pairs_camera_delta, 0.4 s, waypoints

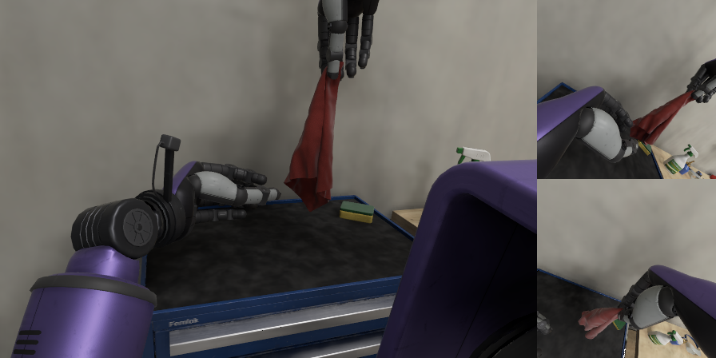R 148 -258 823, -4 98 19, -6 -19 98, 0, tips 26 73 218, 37 94 221, 7 89 220, -22 88 213, -48 91 191. L -14 20 752, 87 6 49, 45 31 -84, 36, tips 26 -50 218, 37 -113 219, 7 -113 219, -22 -114 213, -48 -117 191. Camera 431, 5 -95 -32

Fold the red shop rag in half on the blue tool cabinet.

R: position x=+0 y=+0 z=+0 thumb thumb_x=+2 thumb_y=+26 thumb_z=-9 index index_x=-1 index_y=-18 index_z=-6 middle middle_x=+1 middle_y=-8 middle_z=-4 little little_x=+0 little_y=+1 little_z=+0 | L: thumb thumb_x=+0 thumb_y=+0 thumb_z=+0 middle middle_x=+0 middle_y=+0 middle_z=+0 little little_x=+0 little_y=+0 little_z=+0
